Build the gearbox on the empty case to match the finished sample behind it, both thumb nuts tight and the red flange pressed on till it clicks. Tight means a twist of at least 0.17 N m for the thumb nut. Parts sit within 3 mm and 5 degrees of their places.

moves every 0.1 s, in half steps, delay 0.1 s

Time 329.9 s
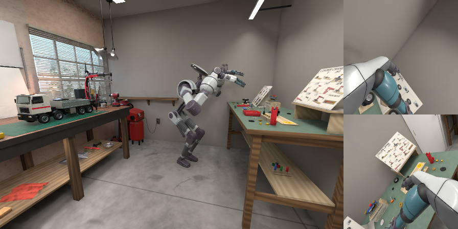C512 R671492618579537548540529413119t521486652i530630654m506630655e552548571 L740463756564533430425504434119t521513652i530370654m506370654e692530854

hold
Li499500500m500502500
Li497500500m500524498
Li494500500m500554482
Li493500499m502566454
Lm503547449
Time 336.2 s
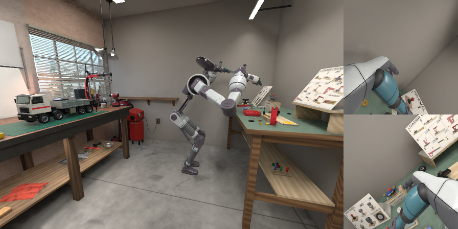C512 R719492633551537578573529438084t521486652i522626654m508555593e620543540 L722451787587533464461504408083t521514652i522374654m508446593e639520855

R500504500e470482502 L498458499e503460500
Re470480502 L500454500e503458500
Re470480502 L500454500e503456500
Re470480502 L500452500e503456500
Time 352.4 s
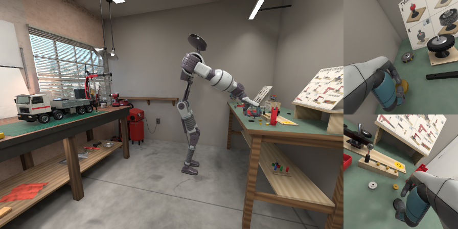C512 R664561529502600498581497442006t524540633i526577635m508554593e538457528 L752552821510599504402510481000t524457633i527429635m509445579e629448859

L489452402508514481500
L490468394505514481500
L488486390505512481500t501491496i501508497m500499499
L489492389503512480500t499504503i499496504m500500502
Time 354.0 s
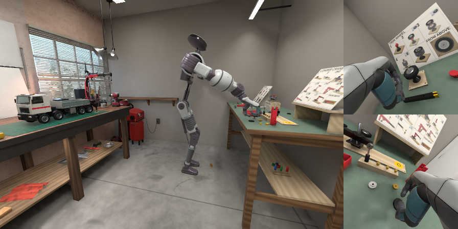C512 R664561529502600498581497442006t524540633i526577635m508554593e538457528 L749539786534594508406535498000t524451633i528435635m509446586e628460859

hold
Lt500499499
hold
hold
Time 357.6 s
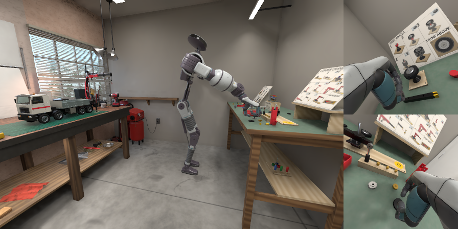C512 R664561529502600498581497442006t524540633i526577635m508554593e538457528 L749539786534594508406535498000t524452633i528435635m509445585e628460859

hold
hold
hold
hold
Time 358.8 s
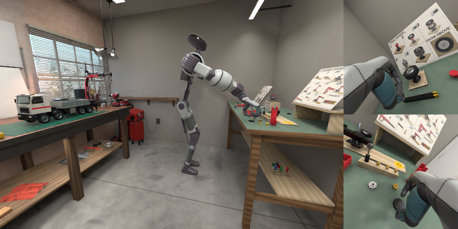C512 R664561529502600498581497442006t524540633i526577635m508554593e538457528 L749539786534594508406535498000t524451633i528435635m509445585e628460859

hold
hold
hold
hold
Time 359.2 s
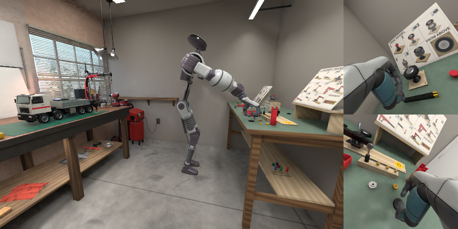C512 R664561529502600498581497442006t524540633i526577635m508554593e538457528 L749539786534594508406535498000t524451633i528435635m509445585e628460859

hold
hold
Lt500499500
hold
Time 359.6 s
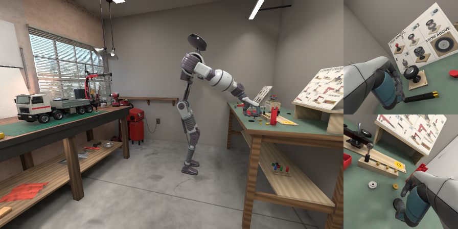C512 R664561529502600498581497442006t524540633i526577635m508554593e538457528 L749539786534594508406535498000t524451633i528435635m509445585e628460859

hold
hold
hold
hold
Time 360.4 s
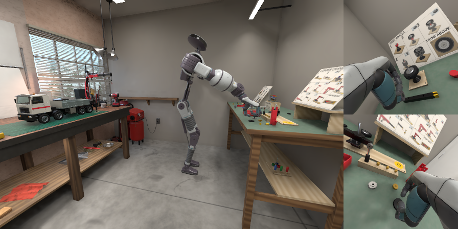C512 R664561529502600498581497442006t524540633i526577635m508554593e538457528 L749539786534594508406535498000t524452633i528435635m509445585e628460859

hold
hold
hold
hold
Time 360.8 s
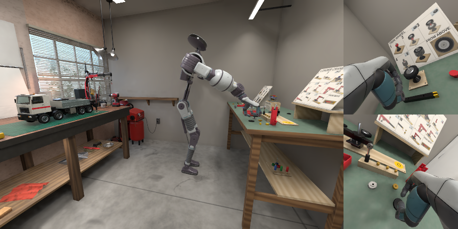C512 R664561529502600498581497442006t524540633i526577635m508554593e538457528 L749539786534594508406535498000t524452633i528435635m509445585e628460859

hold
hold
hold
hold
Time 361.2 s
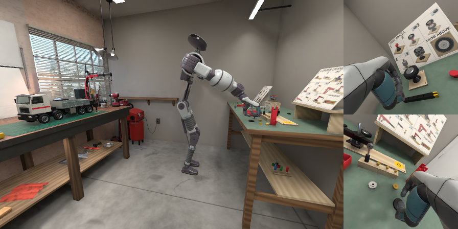C512 R664561529502600498581497442006t524540633i526577635m508554593e538457528 L749539786534594508406535498000t524452633i528435635m509445585e628460859

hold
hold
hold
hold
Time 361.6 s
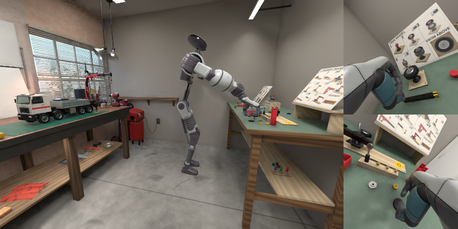C512 R664561529502600498581497442006t524540633i526577635m508554593e538457528 L749539786534594508406535498000t524452633i528435635m509445585e628460859

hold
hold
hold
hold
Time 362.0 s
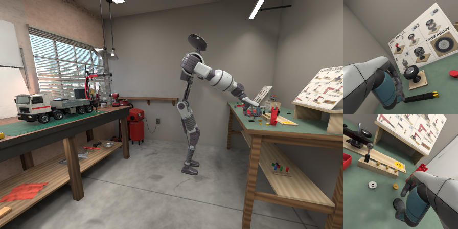C512 R664561529502600498581497442006t524540633i526577635m508554593e538457528 L749539786534594508406535498000t524452633i528435635m509445585e628460859

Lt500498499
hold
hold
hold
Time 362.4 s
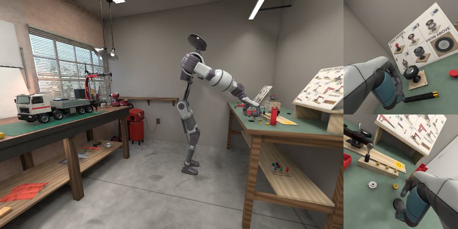C512 R664561529502600498581497442006t524540633i526577635m508554593e538457528 L749539786534594508406535498000t524451633i528435635m509445585e628460859

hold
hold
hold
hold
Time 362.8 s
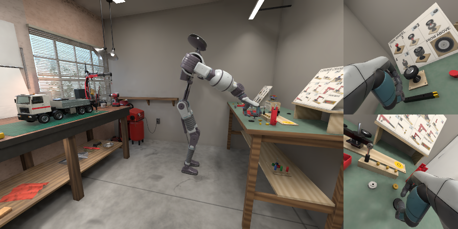C512 R664561529502600498581497442006t524540633i526577635m508554593e538457528 L749539786534594508406535498000t524451633i528435635m509445585e628460859

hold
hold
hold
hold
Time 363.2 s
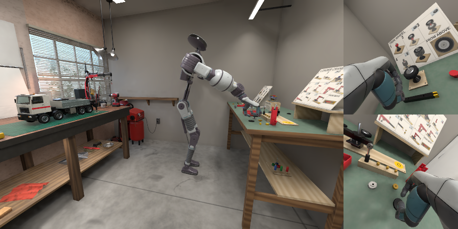C512 R664561529502600498581497442006t524540633i526577635m508554593e538457528 L749539786534594508406535498000t524451633i528435635m509445585e628460859

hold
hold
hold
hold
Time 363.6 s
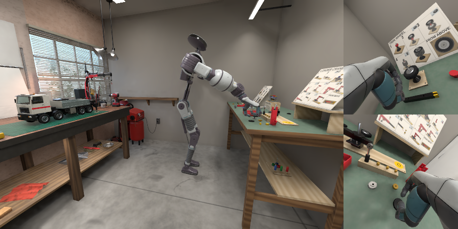C512 R664561529502600498581497442006t524540633i526577635m508554593e538457528 L749539786534594508406535498000t524451633i528435635m509445585e628460859

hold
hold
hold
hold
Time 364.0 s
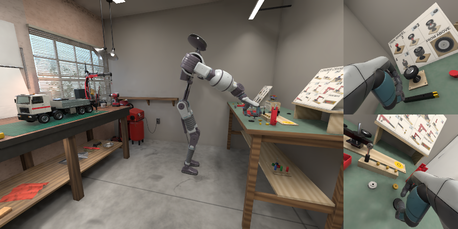C512 R664561529502600498581497442006t524540633i526577635m508554593e538457528 L749539786534594508406535498000t524451633i528435635m509445585e628460859

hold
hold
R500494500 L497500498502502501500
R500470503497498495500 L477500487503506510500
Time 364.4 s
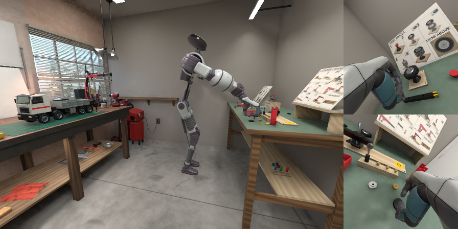C512 R664561529502600498581497442006t524540633i526577635m508554593e538457528 L749539786534594508406535498000t524451633i528435635m509445585e628460859

R501440506490494490500 L453500475502514520500
R502412514484490482500 L436498464503518528500t501500500i501500500m500500502
R504400521479486478500 L429500461505520532500t500501500i500497500m500501504
R508398532480484477500 L426502459505522532500t500504500i499494500m500500506
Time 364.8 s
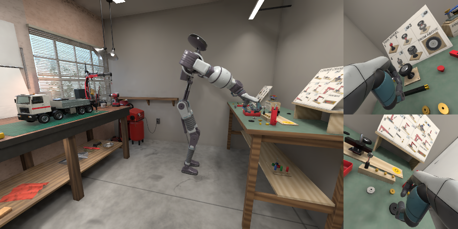C512 R665550530510599492583488445006t524540633i526577635m508554593e534449528 L741540781524597507403524507000t524451633i528434635m509445586e629453859

R516402541482484478500 L426502459504524534500t500502500i499496500m500500506
R526412557483484479500 L427502457505524535500t500503500i499496500
R535426569485484480500 L427502454505522535500
R542446582487484482500 L427504454505522535500t500502500
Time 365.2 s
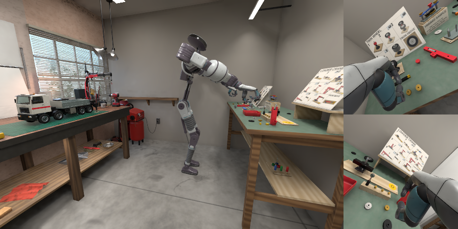C512 R668530538526594481584468457006t524540633i526577635m508554593e529439529 L725540773503599510403501523000t524454633i527429635m509446593e629448859

R546462590491484483500 L425502456505522535500t500502500i500498500
R552478595497484488500 L425504456505522535500
R555488595501486493500 L427504454505522535500t500502500
R555496598501484498500 L428504453504522537500i499498500
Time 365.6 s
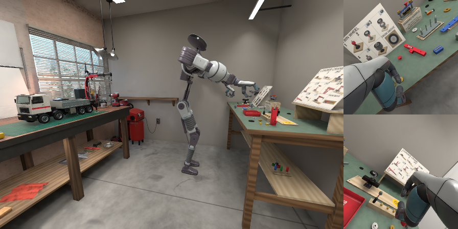C512 R677520555539589478584455469006t524540633i526577635m508554593e534447528 L709541764482597515410478537000t524457633i527427635m509446593e630458858

R555500598503484500500 L426504451504522537500t500502500
R553500596505484504500e564582503 L425504453505524535500
R553500596506486505500e576578507 L424506454505524535500t500502500i500499500
R553500596503486505500e581576511 L427506454505522532500i500499500
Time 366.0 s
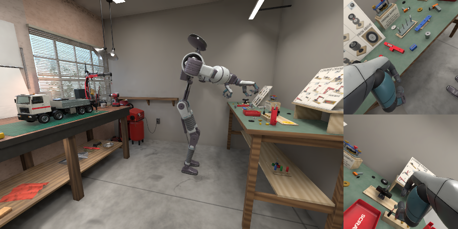C512 R688520575541590484587456478006t524540633i526577635m508554593e545465528 L693542756463590523424456549003t524458633i527425635m509446593e633475854

R555502598500484503500e586576517 L430506457505520532500i500498500
R555502598500484500500 L440504463505518529500t501501501
R553500596500484497500 L454504471503514522500
R548500594498486496500 L475502483503508512500t500501500
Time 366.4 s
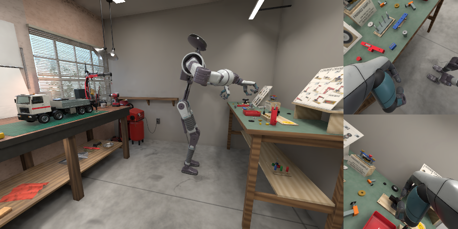C512 R699520595540591489590458487006t524540633i526577635m508554593e563481531 L678542748449580532443441556005t524460633i527423635m509446593e638488846

R545500587497486495500
R538500574497488495500e564544528 L498500499
R531502558498492496500e549530522
R515500532500496497500
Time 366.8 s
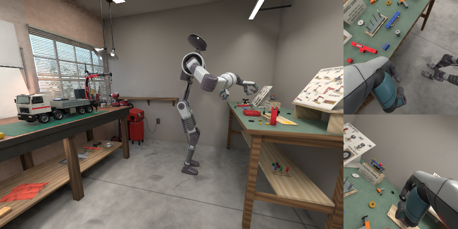C512 R709520613544590491590456496006t524540633i526577635m508554593e578493537 L674542746446576535448437558006t524461633i527423635m509446593e640492844

R506500512500498497500
hold
hold
R478504483502502504500 L526490500494496488500
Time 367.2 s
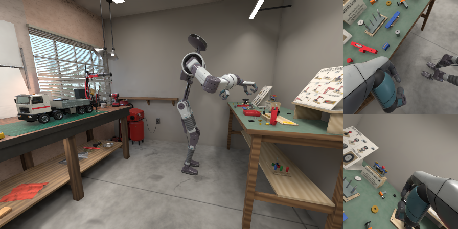C512 R711520617545589491589454498006t524540633i526577635m508554593e582495539 L674542746446576535448437558006t524461633i527423635m509446593e640492844

R457508468503504510500 L552478498492494475500
R432510451504506514500 L568470501489492466500
R418512442505506517500 L570470499487492464500
R413514436506506518500 L572470499487492462500
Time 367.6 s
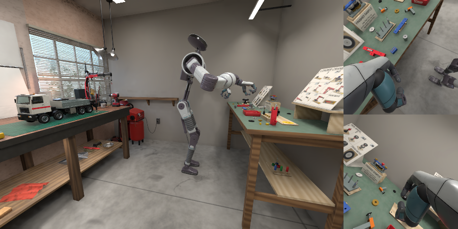C512 R701522610539592492592461494006t524540633i526577635m508554593e569487534 L686539745458587528436450558006t524461633i527423635m509446593e638486847

R413516436505506519500e414414467 L574470497487492462500
R413516436505508519500 L574472500487492462500
R412516434505508519500 L576472501487492462500
R410516436507506521500 L574474500487490462500
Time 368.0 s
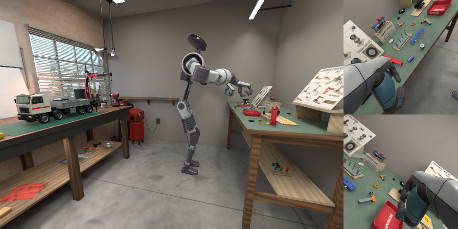C512 R685525599528596493595471490006t524540633i526577635m508554593e556474529 L699534745478596519424471558006t524461633i527423635m509446593e636482850

R412514434505506519500 L572472499487490462500
R412516434505508519500 L574474497488492460500
R413516436505508519500 L575474499488492460500
R413516436507508521500 L575476499488492460500
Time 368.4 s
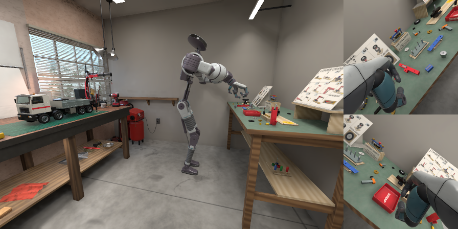C512 R664529584514599496598486483006t524540633i526577635m508554593e534448528 L718527744506599509416500554006t524461633i527423635m509446593e633480852

R413514436505508519500 L572476499487492462500
R412516434505508519500 L571478498487492462500
R412520434507506521500 L571478498487490462500
R413530439507508521500e458428523 L562482499489492466500
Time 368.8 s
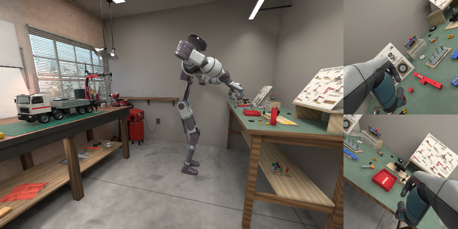C512 R648532573502600499598497479006t524540633i526577635m508554593e525432531 L732522743528596503416523549006t524461633i527423635m509446593e631485851

R417542444507508523500 L550486499491494473500
R427560454507506523500 L527494498497496482500
R433576465505502522500
R448592482502496520500
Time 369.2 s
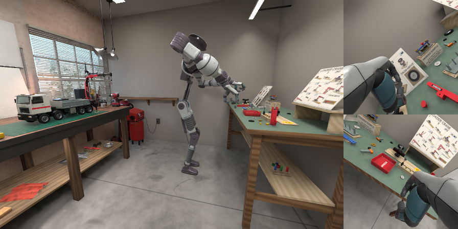C512 R630540562487599504596513474006t524540633i526577635m508554593e519421534 L743519743545589499420541543006t524461633i527423635m509446593e629495847

R464602494502490517500 L501500498500500500500
R480610509503488515500
R491610518503490512500
R498608524501490511500
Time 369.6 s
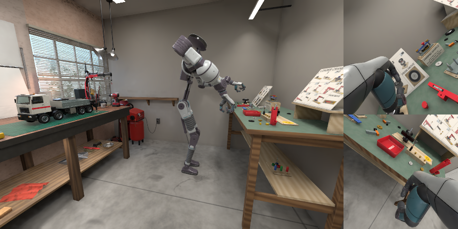C512 R621561560475597505595525480006t524540633i526577635m508554593e524429531 L743519743546589499420542543006t524461633i527423635m509446593e628495847

R500608526501490511500
R498602524501492511500
R498592522501492508500
R499574517499494507500
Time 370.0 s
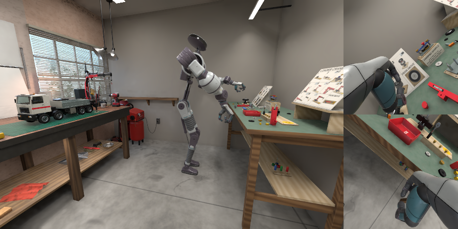C512 R621583565467594505593534486006t524540633i526577635m508554593e532450528 L743519743546589499420542543006t524461633i527423635m509446593e629495847

R500554513501494506500
R501528508
R500510503
hold
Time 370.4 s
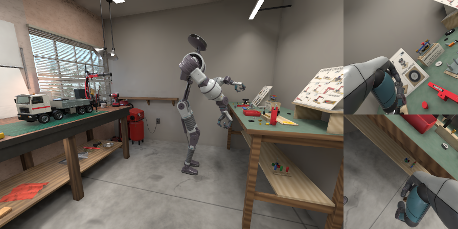C512 R620594568463593505592538490006t524540633i526577635m508554593e535461529 L743519743546589499420542543006t524461633i527423635m509446593e629495847

hold
R485502478499490507500
R466504453500480516500
R454504435503474522500
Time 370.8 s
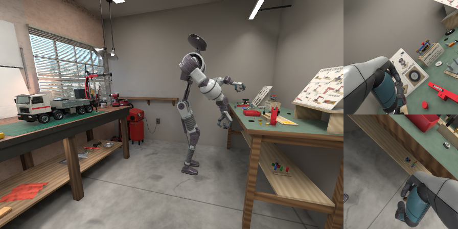C512 R618595565460591502591540494006t524540633i526577635m508554593e535461529 L743519743546589499420542543006t524461633i527423635m509446593e628496847

R450504432503472525500
R447504429503470525500
R445506428503468525500
R447506429503468525500
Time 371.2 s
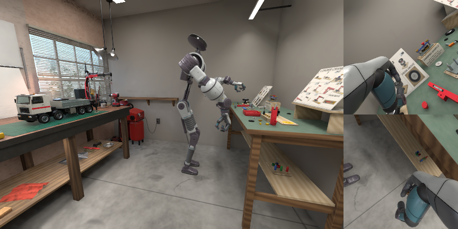C512 R607596551445584494583555513006t524540633i526577635m508554593e534458528 L743519743546589499420542543006t524461633i527423635m509446593e628495847

R448506430502470527500
R447506429502470527500
R445508431502470527500
R445508431502468527500
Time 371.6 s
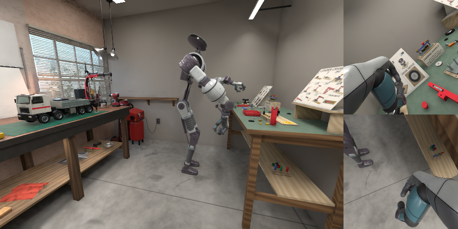C512 R596597535434573482567568531006t524540633i526577635m508554593e535459528 L743519743546589499420542543006t524461633i527423635m509446593e628495847

R445506431502468527500
R444506429502468527500
R445506431502470527500
R445508431502470527500
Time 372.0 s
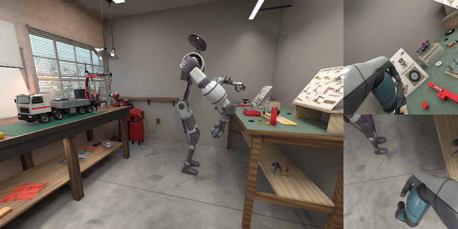C512 R584598520428561467545577545006t524540633i526577635m508554593e536462529 L743519743546589499420542543006t524461633i527423635m509446593e628495847

R448506433500470526500e516514500
R454506445501474521500e513514500
R468504459500480516500
R479504478500490510500
